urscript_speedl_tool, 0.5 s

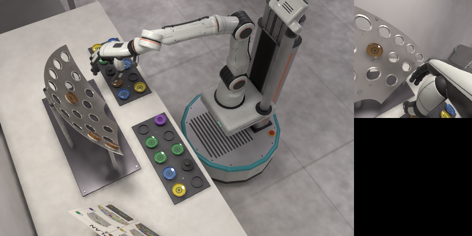R -307 1236 1012, -33 94 -13, -90 -27 35, 64, tips 21 24 176, 33 108 178, 9 109 178, -14 58 93, -30 56 84. Base. Camera 2254, 0 84 54, 100 0 0

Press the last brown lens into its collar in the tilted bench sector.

speedl(in_tool([-0.164, -0.029, 0.115, 0.46, -0.40, 0.06]), a=5)
rq_move(136)
set_thumb([0.000, 0.000, 0.000])
set_index([0.000, 0.000, 0.000])
set_middle([0.000, 0.000, 0.000])
set_ring([0.000, -0.002, 0.001])
set_little([0.000, 0.000, 0.000])
set_base([0.000, 0.000, 0.000])
